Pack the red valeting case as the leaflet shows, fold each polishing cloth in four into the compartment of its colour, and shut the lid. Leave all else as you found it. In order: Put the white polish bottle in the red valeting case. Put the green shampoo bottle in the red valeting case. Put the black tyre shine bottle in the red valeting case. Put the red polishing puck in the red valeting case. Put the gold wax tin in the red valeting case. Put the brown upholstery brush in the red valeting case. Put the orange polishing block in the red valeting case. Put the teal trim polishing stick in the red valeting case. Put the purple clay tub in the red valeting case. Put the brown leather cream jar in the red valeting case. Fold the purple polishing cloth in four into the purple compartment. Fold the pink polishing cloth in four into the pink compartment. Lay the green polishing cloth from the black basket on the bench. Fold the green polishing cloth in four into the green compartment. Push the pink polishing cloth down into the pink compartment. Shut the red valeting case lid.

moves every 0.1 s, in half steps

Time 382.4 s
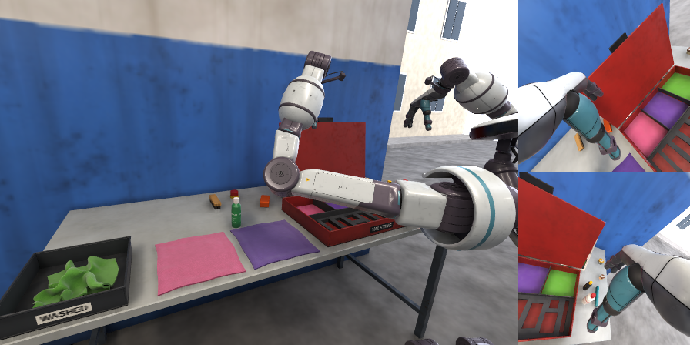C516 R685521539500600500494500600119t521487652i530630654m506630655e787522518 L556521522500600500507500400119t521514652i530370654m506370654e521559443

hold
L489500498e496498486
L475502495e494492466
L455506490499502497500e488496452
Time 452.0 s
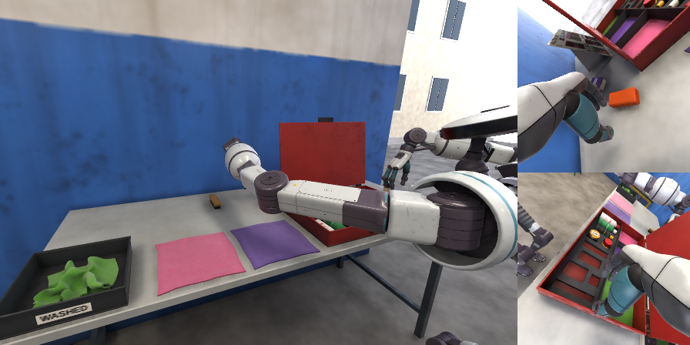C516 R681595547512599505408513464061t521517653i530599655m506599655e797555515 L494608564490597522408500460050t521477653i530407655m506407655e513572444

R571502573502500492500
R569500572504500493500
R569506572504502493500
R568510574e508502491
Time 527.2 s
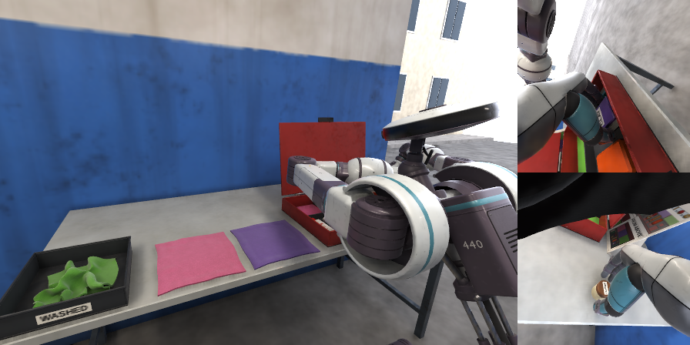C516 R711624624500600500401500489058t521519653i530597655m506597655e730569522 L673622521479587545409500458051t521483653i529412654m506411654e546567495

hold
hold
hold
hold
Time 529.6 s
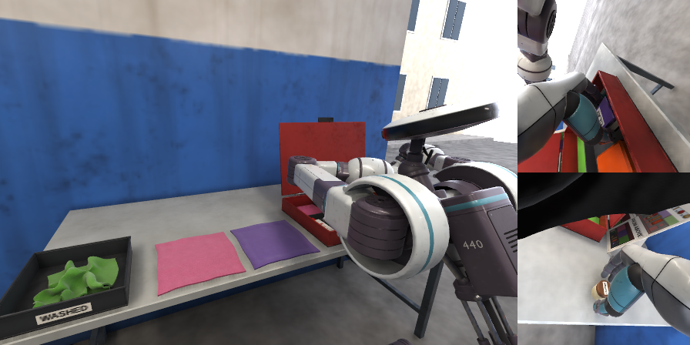C516 R712624624500600500401500489058t521519653i530597655m506597655e730569522 L673622521479587545409500458051t522483653i529412654m506411654e546567495

L500504500
hold
L500504500
hold
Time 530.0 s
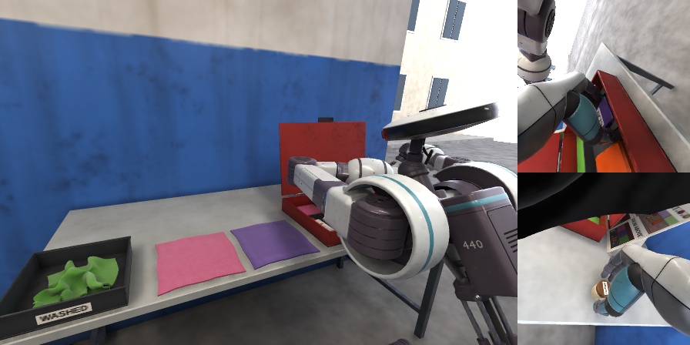C516 R711624624500600500401500489058t521519653i530597655m506597655e730569522 L673622521480587545409500458051t522483653i529412654m506411655e546568495

L500504500
L500504500
L500504500
L500500500
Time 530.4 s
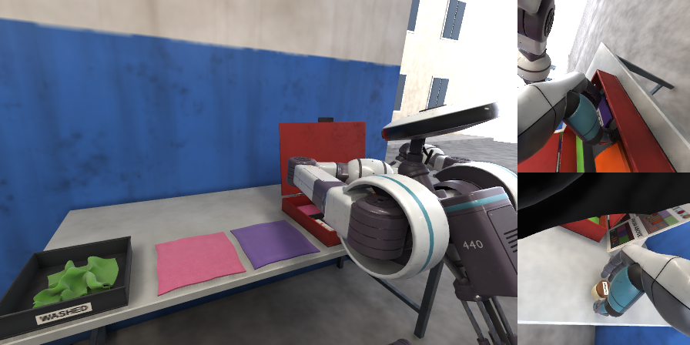C516 R711624624500600500401500489058t521519653i530597655m506597655e730569522 L673623521480587545409500458051t522483653i529412654m506411655e546568495

hold
hold
hold
hold
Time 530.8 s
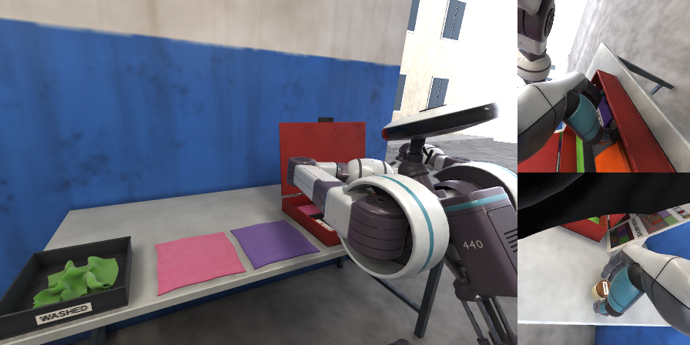C516 R711624624500600500401500489058t521519653i530597655m506597655e730569522 L673623521480587545409500458051t522483653i529412654m506411655e546568495

hold
hold
hold
hold
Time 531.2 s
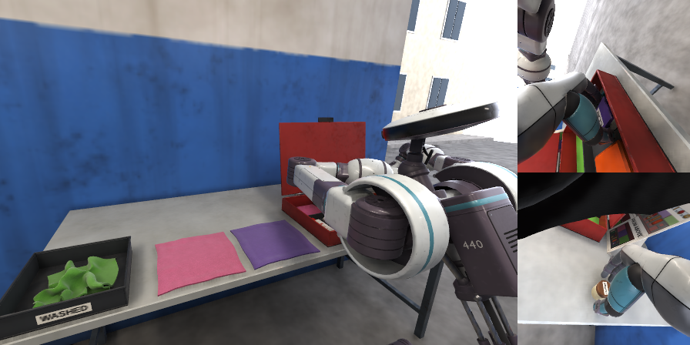C516 R711624624500600500401500489058t521519653i530597655m506597655e730569522 L673623521480587545409500458051t522483653i529412654m506411655e546568495

hold
hold
Lt500485499i501509499
hold
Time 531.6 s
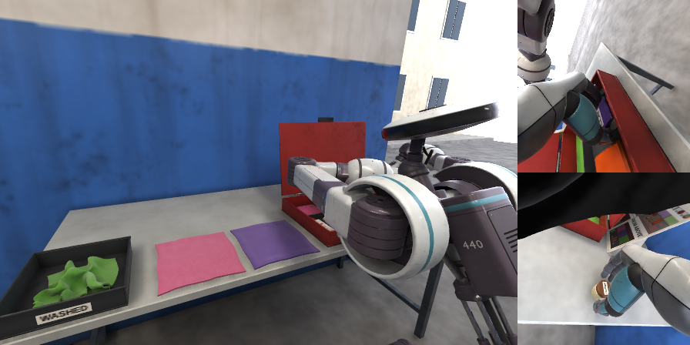C516 R711624624500600500401500489058t521519653i530597655m506597655e730569522 L673623521480587545409500458051t522483653i529412654m506411655e546568495

hold
hold
L500500500
L499500502
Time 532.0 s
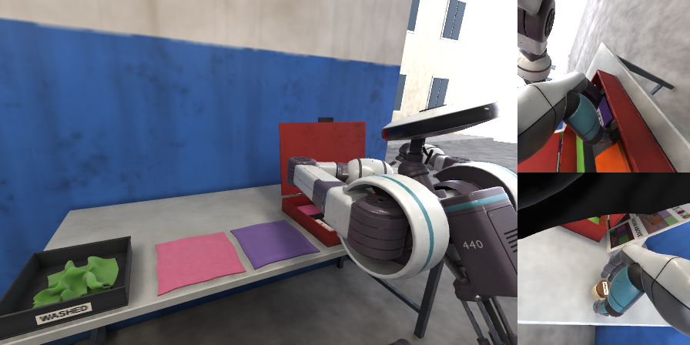C516 R711624624500600500401500489058t521519653i530597655m506597655e730569522 L673622521480587545409500458052t522483653i530412655m506410655e546568495

hold
hold
L498500503
hold
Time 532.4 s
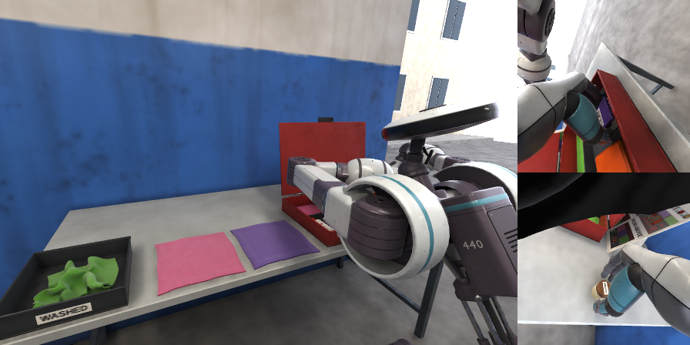C516 R712624624500600500401500489058t521519653i530597655m506597655e730569522 L673622522480587545409500458052t522483653i530412655m506410655e546568495

hold
L501500503
hold
L499500502
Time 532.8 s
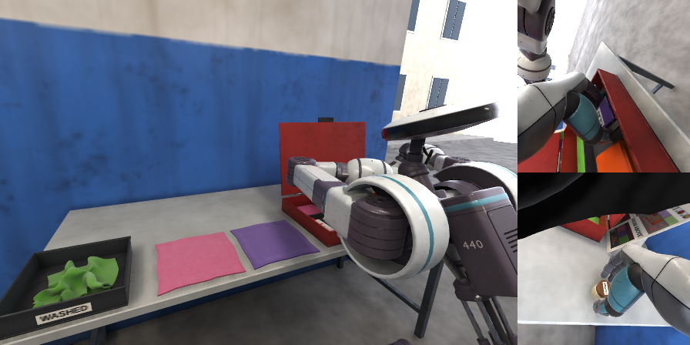C516 R711624624500600500401500489058t521519653i530597655m506597655e730569522 L673622522480587545409500458052t521483653i530412655m506410655e546568495

L499500502
hold
hold
hold
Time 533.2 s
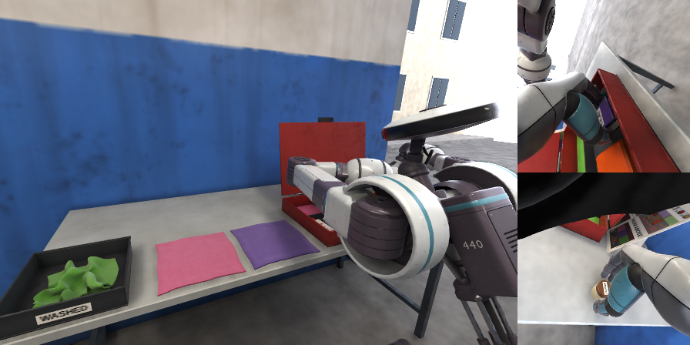C516 R711624624500600500401500489058t521519653i530597655m506597655e730569522 L673622522480587545409500458052t521483653i530412655m506410655e545568495

hold
hold
hold
hold
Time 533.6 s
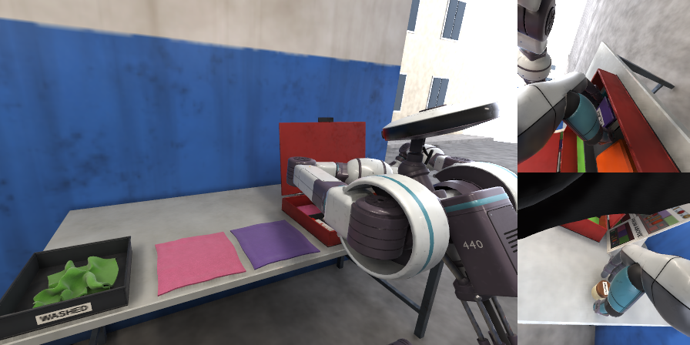C516 R711624624500600500401500489058t521519653i530597655m506597655e730569522 L673622522480587545409500458052t522483653i530412655m506411655e545568495

hold
hold
hold
hold
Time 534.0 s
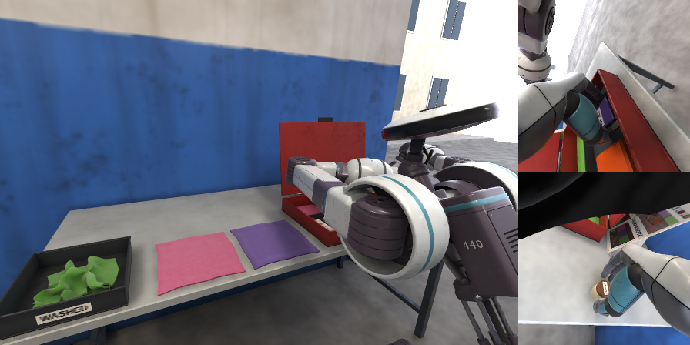C516 R711624624500600500401500489058t521519653i530597655m506597655e730569522 L673622522480587545409500458052t522483653i530412655m506411655e545568495

hold
hold
hold
hold
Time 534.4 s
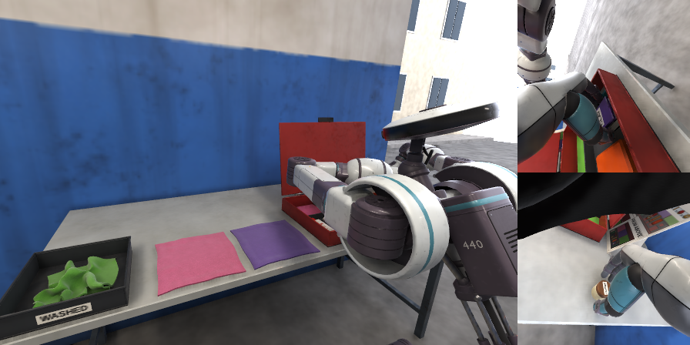C516 R711624624500600500401500489058t521519653i530597655m506597655e730569522 L673622522480587545409500458052t522483653i530412655m506410655e545568495

hold
hold
hold
hold
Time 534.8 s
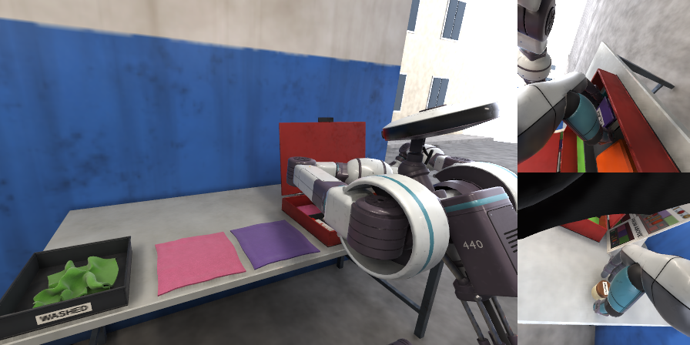C516 R711624624500600500401500489058t521519653i530597655m506597655e730569522 L673622522480587545409500458052t522483653i530412655m506411655e545568495

hold
hold
hold
Lt502485499
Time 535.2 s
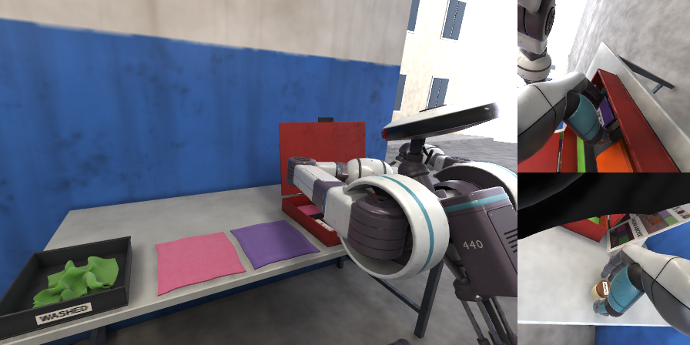C516 R711624624500600500401500489058t521519653i530597655m506597655e730569522 L673622522480587545409500458052t522483653i530412655m506411655e545568495

hold
hold
hold
hold
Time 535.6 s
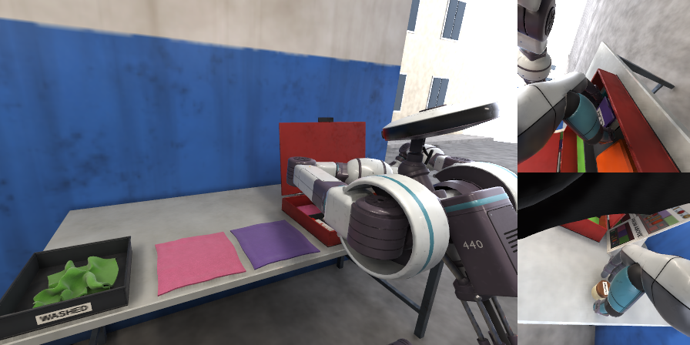C516 R711624624500600500401500489058t521519653i530597655m506597655e730569522 L673622522480587545409500458051t523483654i530412655m506411655e545568495

hold
hold
hold
hold
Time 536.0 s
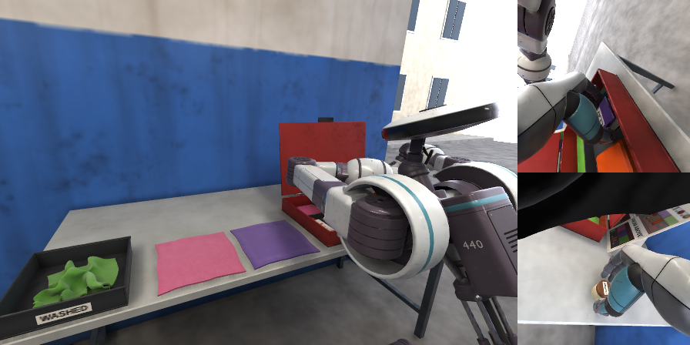C516 R711624624500600500401500489058t521519653i530597655m506597655e730569522 L673622522480587545409500458051t523483654i530412655m506411655e545568495

hold
hold
hold
Lt500485498
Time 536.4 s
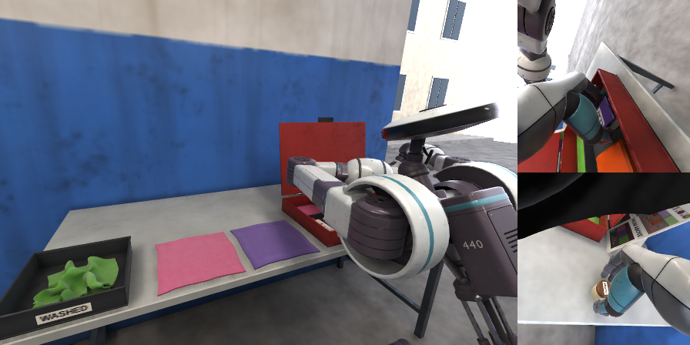C516 R711624624500600500401500489058t521519653i530597655m506597655e730569522 L673622522480587545409500458051t523483654i530412655m506411655e545568495

hold
hold
hold
hold
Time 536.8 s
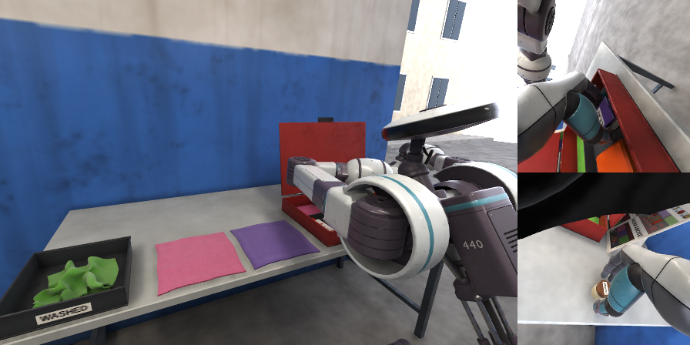C516 R711624624500600500401500489058t521519653i530597655m506597655e730569522 L673622522480587545409500458051t522483653i530412655m506411655e545568495

hold
hold
hold
hold
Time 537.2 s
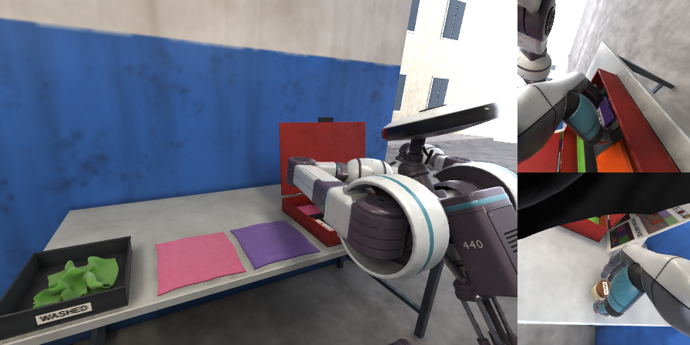C516 R711624624500600500401500489058t521519653i530597655m506597655e730569522 L673622522480587545409500458051t522483653i530412655m506411655e545568495

hold
hold
hold
hold
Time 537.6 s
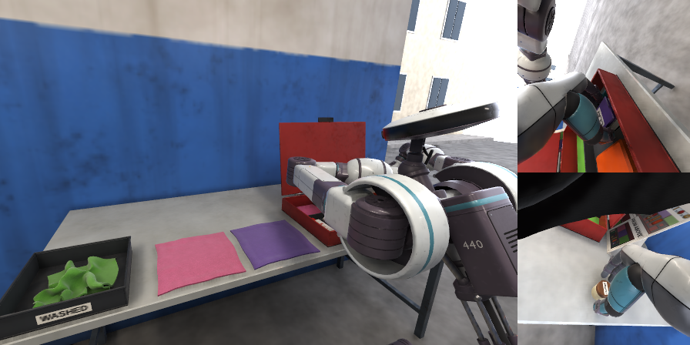C516 R711624624500600500401500489058t521519653i530597655m506597655e730569522 L673622522480587545409500458051t522483653i530412655m506411655e545568495

hold
hold
hold
hold
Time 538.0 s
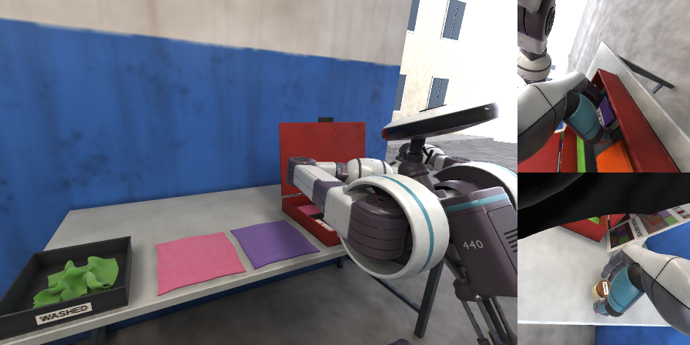C516 R711624624500600500401500489058t521519653i530597655m506597655e730569522 L673622522480587545409500458051t522483653i530412655m506411655e545568495

hold
L500502500
L498504499
hold
